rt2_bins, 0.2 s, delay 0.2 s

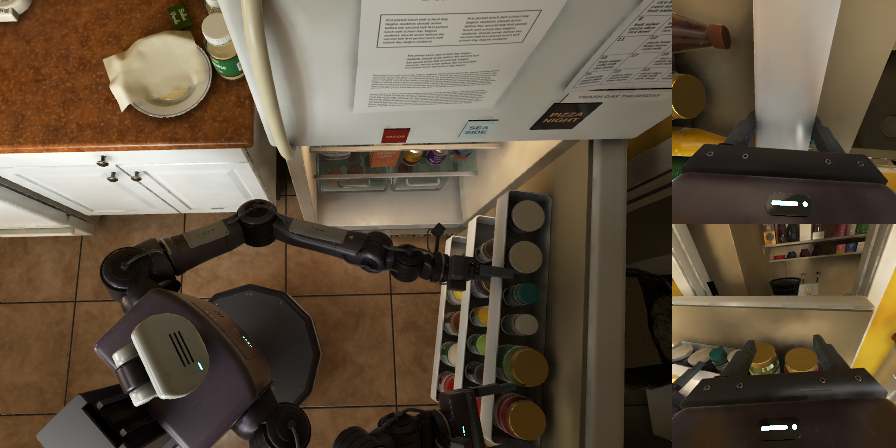R 399 -487 1151, 77 -61 -21, -62 -78 0, 83. L 628 -351 977, 59 -81 0, 0 0 100, 75. Camera 298 -168 1988, 16 16 -97, 69 -72 0

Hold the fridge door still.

0 128 129 128 128 128 129 63 128 128 128 128 128 128 105
